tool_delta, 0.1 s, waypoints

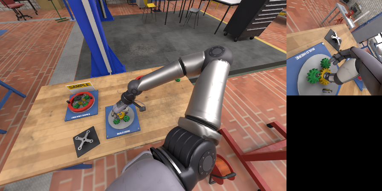R -117 497 226, 0 100 1, -91 0 -41, 31, tips 12 18 104, 20 61 105, 5 62 106, -8 35 49. Base. Head -35 54. Camera 592, 0 81 59, 100 0 0

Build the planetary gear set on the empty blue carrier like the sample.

R530382490499501489521t501489500i500511500m500509500r500499507 B500501500 E502499
